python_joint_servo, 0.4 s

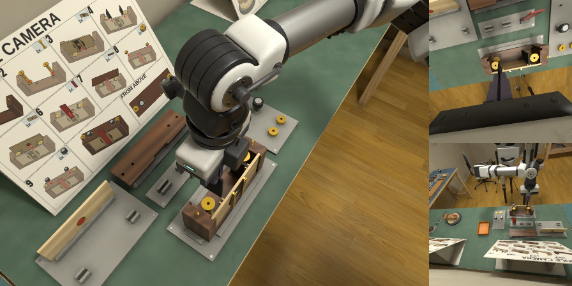R joints 21 112 -77 110 -65 94 72, 574 275 167, 0 0 -100, 36 -93 0, 3. Torso joints 555. Camera 381 416 636, 43 -31 -85, -58 -81 1
arm.servo_j([0.360, 1.953, -1.339, 1.923, -1.130, 1.639, 1.256])
arm.gripper.move(0.003)
torso.move(0.555)

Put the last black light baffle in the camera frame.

arm.servo_j([0.356, 1.899, -1.328, 1.946, -1.173, 1.660, 1.298])
arm.gripper.move(0.000)
